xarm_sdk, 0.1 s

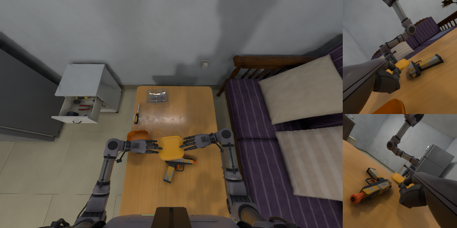R 285 -134 216, -14 45 -88, -14 87 47, 24, tips 28 79 95, 25 101 126, 5 135 117, -16 101 122, -40 102 103. L 260 137 216, -6 -47 -88, -2 88 -47, 22, tips 28 -81 93, 25 -101 126, 5 -134 117, -16 -100 122, -40 -102 103. Base. Head 0 69. Camera 216 0 989, 36 0 -93, 0 -100 0
right.set_servo_cartesian([284.9, -133.9, 215.7, 151.9, -3.4, -169.1])
right.set_gripper_position(208)
right.move_thumb(28.1, 79.4, 94.8)
right.move_index(25.4, 100.8, 125.9)
right.move_middle(5.0, 135.0, 116.9)
right.move_ring(-15.6, 100.9, 122.4)
right.move_little(-39.7, 102.0, 103.2)
left.set_servo_cartesian([260.2, 137.4, 215.6, -151.9, -3.4, 179.5])
left.set_gripper_position(191)
left.move_thumb(28.0, -81.3, 93.0)
left.move_index(25.5, -101.3, 125.7)
left.move_middle(5.0, -134.4, 117.0)
left.move_ring(-15.5, -100.2, 122.4)
left.move_little(-39.7, -102.1, 103.2)
base.move(0.0, 0.0, 0.0)
head.move(0.1, 68.8)

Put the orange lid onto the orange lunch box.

right.set_servo_cartesian([284.8, -130.1, 215.9, 152.0, -3.3, -168.7])
right.set_gripper_position(177)
right.move_thumb(27.9, 83.3, 90.1)
right.move_index(31.4, 103.8, 124.9)
right.move_middle(5.0, 134.3, 116.9)
right.move_ring(-23.6, 112.9, 118.4)
left.set_servo_cartesian([260.1, 133.5, 215.9, -152.0, -3.3, 178.9])
left.set_gripper_position(173)
left.move_thumb(28.7, -83.1, 90.0)
left.move_index(31.5, -101.3, 125.7)
left.move_middle(5.0, -134.2, 117.1)
left.move_ring(-22.5, -116.2, 117.4)
base.move(-0.8, 1.0, 0.0)
